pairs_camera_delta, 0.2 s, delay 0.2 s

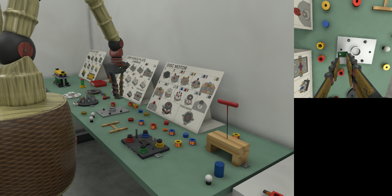R -164 -28 1353, 2 96 29, -76 20 -62, 21. Base. Camera 449, -1 -96 -28

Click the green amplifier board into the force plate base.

position x=+42 y=+10 z=-101 rotation rx=-0.6 ry=+1.6 rz=+0.3 grip=-20 | base forward=+0 left=+0 turn_left=+0.0
